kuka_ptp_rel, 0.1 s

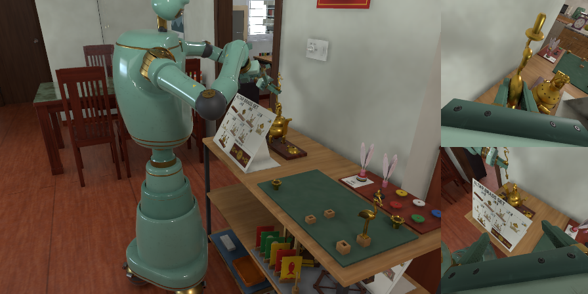R joints 68 54 -49 135 -125 82 -22, 410 -107 416, 38 62 -69, 92 -35 19, 110. L joints 85 62 -107 75 -14 24 -96, 624 366 255, 72 -52 -47, -59 -81 0, 22. Torso joints 395. Base. Camera 230 -1408 720, 3 91 -41, 100 -4 -1

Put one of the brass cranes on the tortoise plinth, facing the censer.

L: PTP_REL {A1 -2.18, A2 0.69, A3 0.86, A4 -0.35, A5 -1.89, A6 5.62, A7 -4.83}
L: GRIP(0.2)
